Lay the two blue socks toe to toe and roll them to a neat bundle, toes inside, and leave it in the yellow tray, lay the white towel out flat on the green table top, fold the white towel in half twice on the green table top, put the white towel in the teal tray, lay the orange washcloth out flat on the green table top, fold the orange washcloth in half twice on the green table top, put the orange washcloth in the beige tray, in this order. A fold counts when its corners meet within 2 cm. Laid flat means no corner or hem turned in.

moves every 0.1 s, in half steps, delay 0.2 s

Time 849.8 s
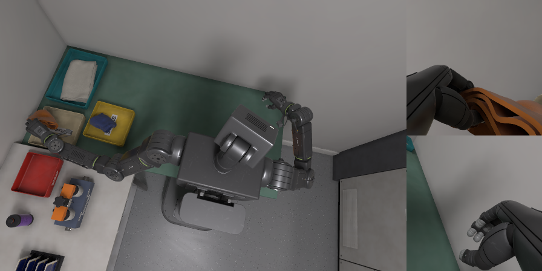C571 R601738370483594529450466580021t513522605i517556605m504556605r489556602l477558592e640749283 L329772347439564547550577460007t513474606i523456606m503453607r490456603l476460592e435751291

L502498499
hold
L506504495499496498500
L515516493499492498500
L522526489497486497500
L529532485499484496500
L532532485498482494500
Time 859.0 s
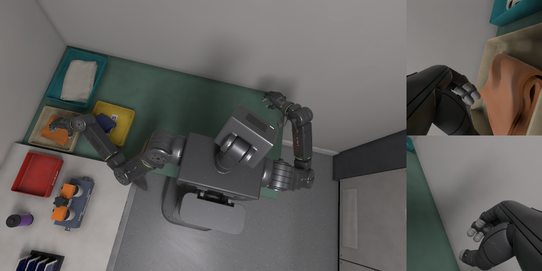C571 R601738370483594529450466580021t513522605i517556605m504556605r489556602l477558592e640748283 L355780342452580465581527448063t507516600i518441605m504441605r489441602l477439592e444758288

hold
hold
hold
Li500495500m500494500r500505500l500505500
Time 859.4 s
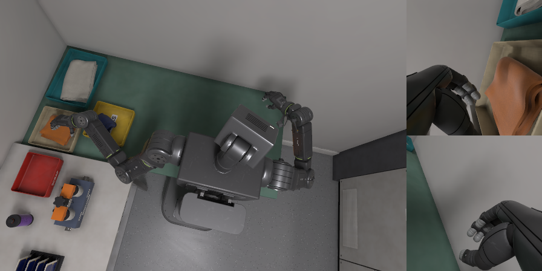C571 R601738370483594529450466580021t513522605i517556605m504556605r489556602l477558592e640748283 L357776342453581464584527452063t507516600i518441605m504441605r489441602l477439592e445758289

Lt501491503r501516495l501516497
Lt503481504r501517494l502516497
Lt503480504i500498500m500499500r501516492l504514495
Lt503482501r502514491l505513494
Lt502489500r502513490l505512493
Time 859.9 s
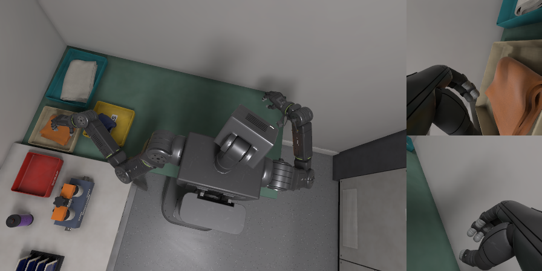C571 R601738370483594529450466580021t513522605i517556605m504556605r489556602l477558592e640748283 L357776342454581464584527452060t508508603i518437605m504436605r490454598l477453590e445758289

Lr502512489l505511492
Lr501511488l505510490
Lr501509487l504509490
Lr501506489l503506491
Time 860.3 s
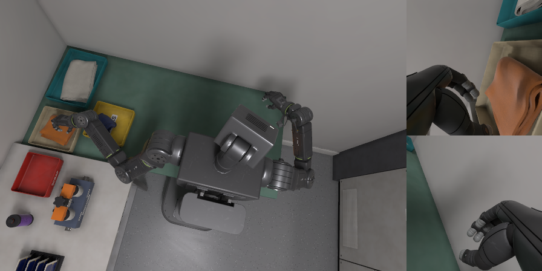C571 R601738370483594529450466580021t513522605i517556605m504556605r489556602l477558592e640748283 L357776342453581464584527452042t511490604i518436605m504436605r492471587l483467582e445758289

Lr500503491l503503493
Lr500501493l503501494
Lr500499494l503501494
Lr500499495l502500494
